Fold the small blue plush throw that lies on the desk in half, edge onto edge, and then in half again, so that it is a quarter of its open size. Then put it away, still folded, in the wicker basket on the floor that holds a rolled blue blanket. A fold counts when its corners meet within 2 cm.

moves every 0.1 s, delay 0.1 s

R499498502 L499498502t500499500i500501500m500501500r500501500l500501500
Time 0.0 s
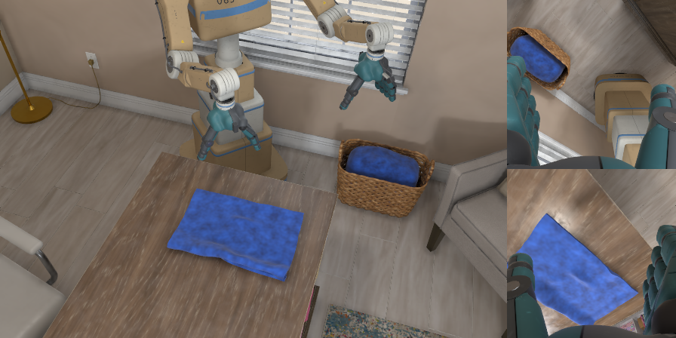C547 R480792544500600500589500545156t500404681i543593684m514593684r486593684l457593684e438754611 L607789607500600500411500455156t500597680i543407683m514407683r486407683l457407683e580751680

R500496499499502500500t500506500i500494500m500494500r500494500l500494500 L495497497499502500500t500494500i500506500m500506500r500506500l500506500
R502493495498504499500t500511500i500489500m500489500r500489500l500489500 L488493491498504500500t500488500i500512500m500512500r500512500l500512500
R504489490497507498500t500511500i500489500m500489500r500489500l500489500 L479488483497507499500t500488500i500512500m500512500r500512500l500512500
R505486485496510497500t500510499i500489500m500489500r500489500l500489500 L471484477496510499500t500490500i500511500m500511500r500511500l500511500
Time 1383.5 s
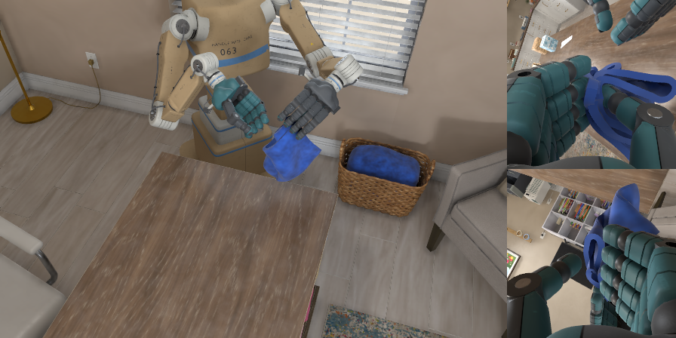C547 R502776549562549438544544578024t500474680i543524683m514524683r486524683l457524683e415809605 L533767544429542444492574567006t500521680i543489683m514489683r486489683l457489683e568780653

R508502496495489503500i500496500m500496500r500496500l500496500
R508502497495488503500i500500501m500500501r500500501l500500501
R507502497495488502500t500506499i500498500m500498500r500498500l500498500
R507503496495489502500t500501500i500499500m500499500r500499500l500499500
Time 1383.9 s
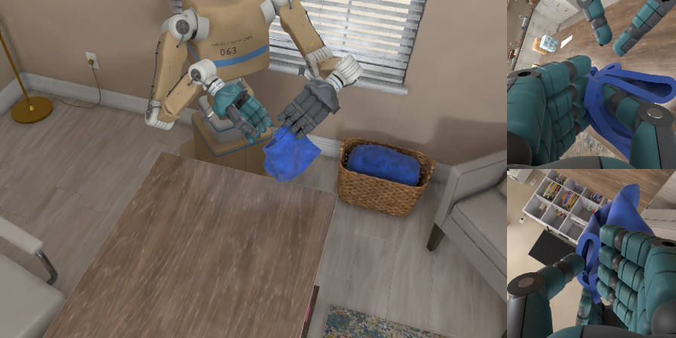C547 R505778547570547446528552581018t500478680i543521684m514521684r486521684l457521684e411808605 L533767544429542444492574567006t500521680i543489683m514489683r486489683l457489683e568780653

R507503496494489503500t500506498i500497499m500497499r500497499l500497499
R508502496494488503500t500499500i500498500m500498500r500498500l500498500
R507501497495489502500i500499500m500499500r500499500l500499500
R504499499t500498501
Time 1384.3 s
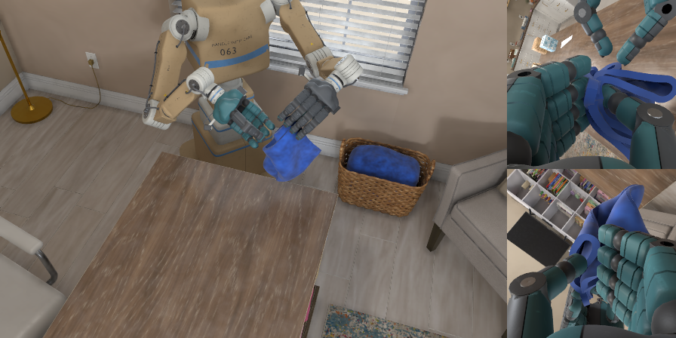C547 R508779544576546455512559580013t500480680i543519683m514519683r486519683l457519683e410807605 L533767544429542444492574567006t500521680i543489683m514489683r486489683l457489683e568780653

hold
R500498502500500500500
hold
hold
R502500501
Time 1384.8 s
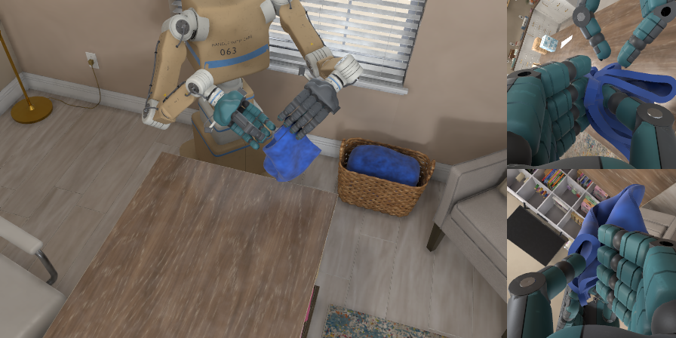C547 R509780544577546456510559580014t500478680i543519683m514519683r486519683l457519683e410807605 L533767544429542444492574567006t500521680i543489683m514489683r486489683l457489683e568780653

R503501500
R504502500
R504502500
R504502500
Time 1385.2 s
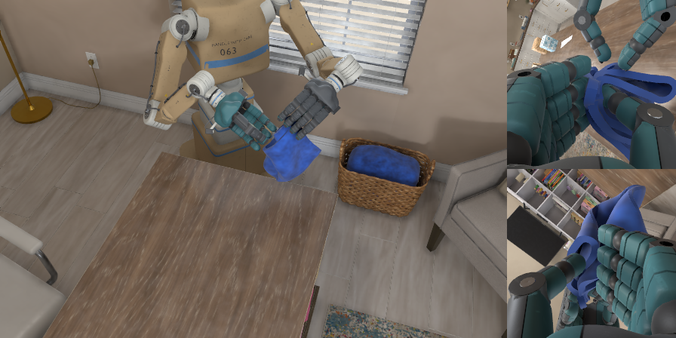C547 R510781544577546456510559580015t500478680i543519683m514519683r486519683l457519683e412809606 L533767544429542444492574567006t500521680i543489683m514489683r486489683l457489683e568780653

R504502500
R503502500
R503502500
R504502501
